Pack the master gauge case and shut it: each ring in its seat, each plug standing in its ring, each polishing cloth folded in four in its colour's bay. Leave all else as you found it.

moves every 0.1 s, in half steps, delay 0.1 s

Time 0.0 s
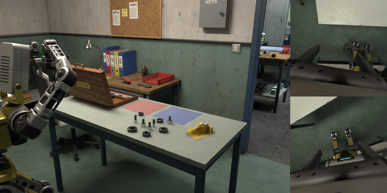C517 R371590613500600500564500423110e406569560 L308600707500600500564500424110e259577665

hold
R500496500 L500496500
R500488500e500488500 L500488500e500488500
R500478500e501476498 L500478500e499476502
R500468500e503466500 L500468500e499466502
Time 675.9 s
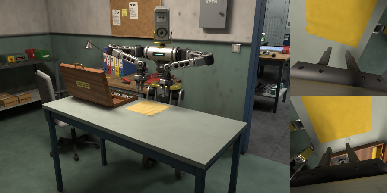C517 R491642744493599491438488422043e435565782 L538642706493599490562512578043e614573707

R492478469513500490500 L475480486512500489500
R494486479509500492500 L481486489509498492500
R496494489 L490492494
Le497492500
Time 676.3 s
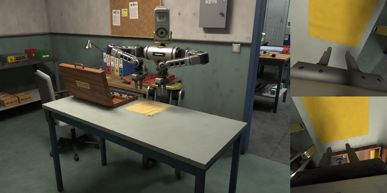C517 R489638738500600500438500422043e435565783 L533638703500600499562500579043e604571704

Re504494498
hold
hold
R498514499 L497514497
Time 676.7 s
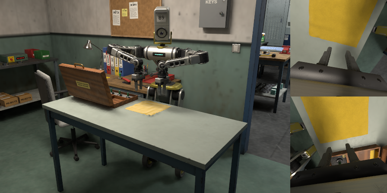C517 R489638738500600499437499422043e435564783 L533637703500600499562501579043e604570704

R495528493 L493528496
R494538489500498500500 L491540495503500500500
R494546489 L490546494
R491554489 L489550491
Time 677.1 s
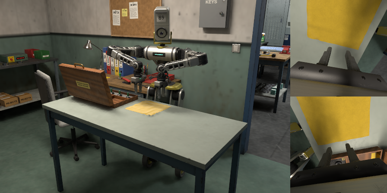C517 R488646736500600500438500421043e436569781 L531646702500600500562499579043e601574703

R489558491500498500500 L489550491
R488556492 L491554492
R491554492500498500500e506524490 L492558493
R495550496 L495554496
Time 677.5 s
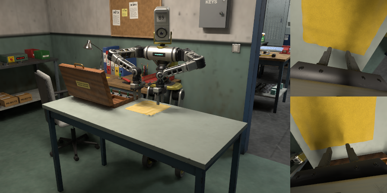C517 R486658734500600500439500421043e437576779 L529658700501600500562499579043e597580703

R500546497 L500544497
R501536498 L500534500
R500524500 L500526500e494506500
R500512500 L502514501
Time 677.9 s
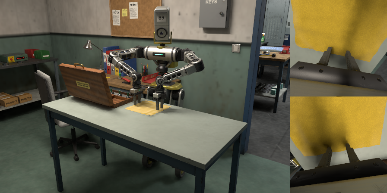C517 R486667734500600500439500421043e438580778 L529666700500600500562499579043e595583703

hold
hold
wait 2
R499502502 L500502500
R500506500 L500506500
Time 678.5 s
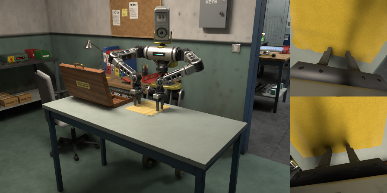C517 R486667734500600500439500421043e438581778 L529666700500600500562500579043e595583703

R500508500 L500508500
R500508500 L500506500
L500508500
L500508500
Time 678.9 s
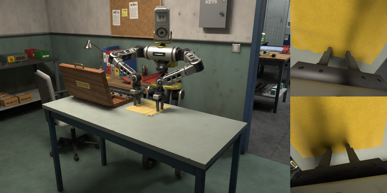C517 R486667734500600500439500421043e438581778 L529667700500600500561500579043e595584703

R500506500 L500510500
R500506500500500500492 L500508500502500501492
hold
hold
L500506500
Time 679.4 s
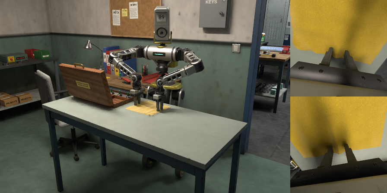C517 R486667734500600500439500421035e438581778 L529667700500600500562500579036e595584703

R500506500500500500493 L500506500501500498493
hold
R499506502500500500493 L502506501500500500493
hold
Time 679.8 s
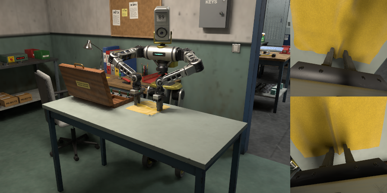C517 R486667734500600500439500421022e438581778 L529667700500600500561500579022e595584703

R499506502500500500492 L502506501500500500492
hold
R498508499503500500495 L503508500501500498495
hold
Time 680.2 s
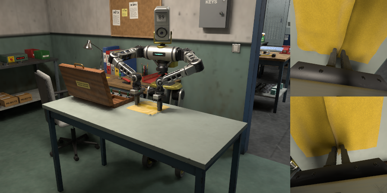C517 R486667734500600500439500421008e438581778 L529667700500600500562500579008e595584703

R499506502500500500495 L501506498500500500495
hold
L502508501
hold
R500508500
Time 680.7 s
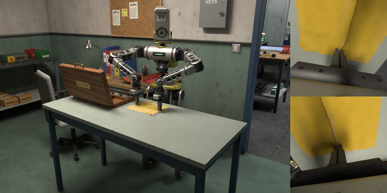C517 R486667734500600500439500421002e438581778 L529667700500600500561500579002e595584703

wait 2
R498494499 L502492501
R497478497 L499476502503500500500
R500456497500502500500 L497458497
R504442498 L497448497
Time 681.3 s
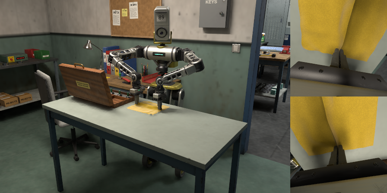C517 R485662733500600500439500421002e437578779 L529662700500600501561500579002e596582703

R501438498 L498444499
R497438500502502501500 L498444499
R490438502500502503500 L496444499500502500500
R487440502499502504500e492458512 L490444499500502503500
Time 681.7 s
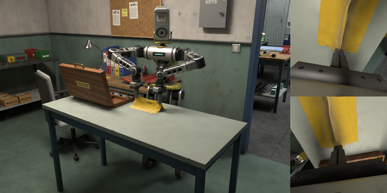C517 R485649733499600500438499422002e436571781 L528650700500600501562500579002e598577703

R485438503498500506500 L484444500499500507500
R482438500499500507500 L480444499498500509500
R476442500498500509500 L470448498496500510500
R466448500496500510500 L456456496495498512500e483480498
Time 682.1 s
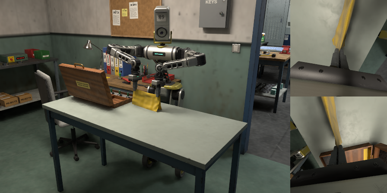C517 R481635734494600498438495422002e434563784 L524638699493600499562505578002e598572703

R456456496497500513500 L449468495494498513500e473484498
R447464494495498515500 L443480496494500513500e473492498
R441472494494498516500 L439492495494500516500
R437478496493498515500 L436498495493498515500
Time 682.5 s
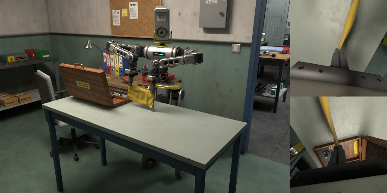C517 R469627733483598494440485422002e432557789 L511633698483598495560515578002e592570702

R436484492493498515500 L437500493493498515500
R435492489493500515500e492490522 L437500490493498515500
R435498484493498515500e491492519 L441504486491498513500e465506501
R438500480491498513500 L442506484491498513490e466504502
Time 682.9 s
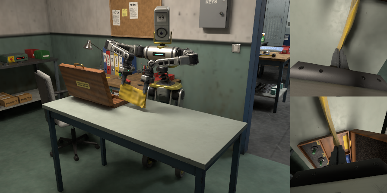C517 R455625730473596489443475422002e429556794 L497633696473596488557525578002e584572702

R445506481490498512500e491504513 L448508481491498513500
R455508482491498511500 L456508481491498511500
R466504484492498509500 L465506483493498508500
R476504488495498506500 L474508488495498506500
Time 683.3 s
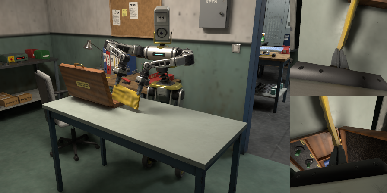C517 R445626726466592482446465423002e428557796 L487635692466593483554534577002e577573703

R485500493497500503500 L485504493
hold
hold
hold
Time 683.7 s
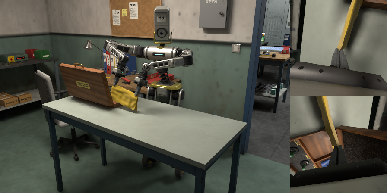C517 R443626725465592481447464424002e428557796 L486635691465592481553536577002e576574703

hold
hold
hold
hold
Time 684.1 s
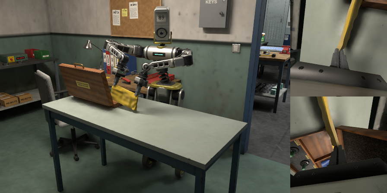C517 R443626725465592481447464424002e428557796 L486635691465592481553536577002e576574703

hold
hold
hold
hold
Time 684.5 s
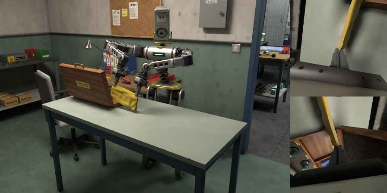C517 R443626725465592481447464424002e428557796 L486635691465592481553536577002e576574703

hold
hold
hold
hold
R505510504 L503508505
